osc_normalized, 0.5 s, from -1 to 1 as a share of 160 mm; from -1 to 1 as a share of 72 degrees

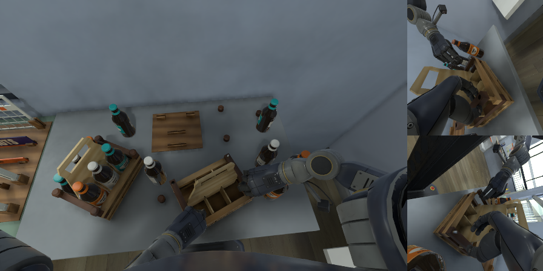R 267 -179 147, 40 11 -91, -36 93 -5, 30, tips 15 24 125, 24 69 125, 6 69 125, -10 40 66, -22 39 60. L 179 25 113, 40 11 -91, -39 92 -6, 15, tips 16 -33 123, 24 -63 125, 6 -63 125, -10 -42 56, -22 -42 51. Base. Head -6 60. Camera 97 -8 773, 50 -5 -87, -10 -99 0

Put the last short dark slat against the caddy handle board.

[0.000, 0.000, 0.000, 0.000, 0.000, 0.000, 0.38, 0.000, 0.000, 0.000, 0.000, 0.000, 0.000, 0.000, 0.000, 0.000, 0.000, 0.000, 0.000, 0.000, 0.000, 0.000, -0.004, 0.006, -0.063, 0.000, 0.000, 0.000, 1.00, 0.000, 0.000, 0.000, 0.000, 0.000, 0.000, 0.000, 0.000, 0.000, 0.000, 0.000, 0.000, 0.000, 0.000, 0.000, 0.000, 0.000, 0.000, 0.000, 0.000]
